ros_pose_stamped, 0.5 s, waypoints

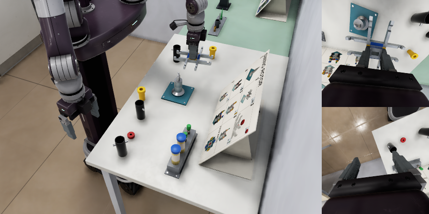R 323 -433 242, 0 0 -100, 0 100 0, 94. L 406 134 185, 0 1 -100, -29 96 1, 32. Base. Camera 858 -773 920, -39 56 -73, 84 55 -3
right_pose: {position: {x: 0.3228, y: -0.4331, z: 0.2416}, orientation: {x: 0.000, y: -1.000, z: 0.000, w: 0.001}}
right_gripper: {position: 0.0940}
left_pose: {position: {x: 0.4062, y: 0.1339, z: 0.1851}, orientation: {x: -0.148, y: 0.989, z: 0.003, w: 0.001}}
left_gripper: {position: 0.0317}
base: {forward: 0.0000, left: 0.0000, turn_left: 0.000}

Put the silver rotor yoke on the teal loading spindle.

right_pose: {position: {x: 0.3226, y: -0.4339, z: 0.2413}, orientation: {x: 0.000, y: -1.000, z: -0.001, w: 0.001}}
left_pose: {position: {x: 0.3818, y: 0.0490, z: 0.1658}, orientation: {x: -0.091, y: 0.996, z: 0.001, w: 0.000}}
left_gripper: {position: 0.0004}
base: {forward: 0.0002, left: -0.0001, turn_left: 0.000}
